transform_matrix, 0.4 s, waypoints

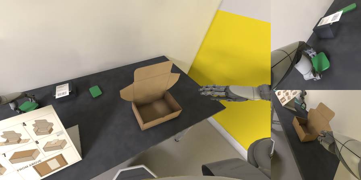R 369 -477 1002, 11 13 -98, 63 76 17, 39, tips 30 105 101, 29 155 105, 5 166 110, -19 156 105. L 602 594 880, 1 0 -100, -92 39 -1, 60, tips 12 -11 134, 25 -87 135, 7 -88 135, -11 -89 131. Base. Camera 132 -11 1453, 66 -10 -75, -15 -99 0
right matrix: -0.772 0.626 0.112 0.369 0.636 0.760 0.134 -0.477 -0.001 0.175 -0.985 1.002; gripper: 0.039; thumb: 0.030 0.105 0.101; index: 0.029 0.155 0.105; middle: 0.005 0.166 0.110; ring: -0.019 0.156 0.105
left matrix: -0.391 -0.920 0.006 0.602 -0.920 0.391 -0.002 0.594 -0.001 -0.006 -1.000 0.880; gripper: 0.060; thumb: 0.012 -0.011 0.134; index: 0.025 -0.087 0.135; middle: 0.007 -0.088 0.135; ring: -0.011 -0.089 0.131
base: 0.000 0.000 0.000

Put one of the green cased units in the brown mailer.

right matrix: -0.772 0.626 0.113 0.368 0.636 0.760 0.135 -0.477 -0.001 0.176 -0.984 1.002; thumb: 0.031 0.105 0.101; middle: 0.005 0.165 0.110
left matrix: -0.391 -0.920 0.005 0.601 -0.921 0.391 -0.002 0.593 -0.001 -0.006 -1.000 1.024; gripper: 0.045; thumb: 0.014 -0.041 0.129; index: 0.024 -0.070 0.133; middle: 0.007 -0.078 0.134; ring: -0.011 -0.084 0.130
